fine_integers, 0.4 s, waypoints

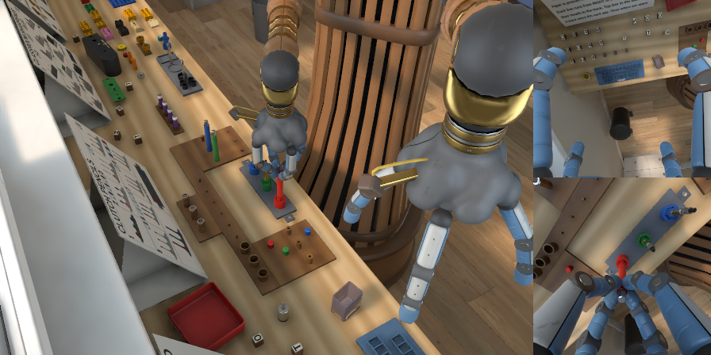R 509 -26 136, 1 0 -100, -79 61 0, 9, tips 0 -14 178, 14 0 178, 0 15 178, -15 0 178. L 849 359 480, 0 0 -100, 0 -100 0, 195, tips 0 110 179, 110 0 179, 0 -110 179, -110 0 179. Camera 1302 361 1020, -61 -33 -72, -45 89 -2
50850,-2563,13589,-13875,28120,-28,937,0,-1425,17837,1408,10,17846,-17,1472,17833,-1500,-23,17832,84863,35940,47977,-31412,-2,39,19540,0,10977,17882,10984,0,17878,-1,-10984,17878,-10984,2,17878

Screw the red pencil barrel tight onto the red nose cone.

50854,-2562,13563,-2486,31238,5,0,0,-459,17272,-22,15,17033,63,12,16967,-116,54,17044,84861,35943,48026,-31403,-1,16,19540,0,10979,17881,10985,-1,17878,-1,-10986,17877,-10984,2,17878
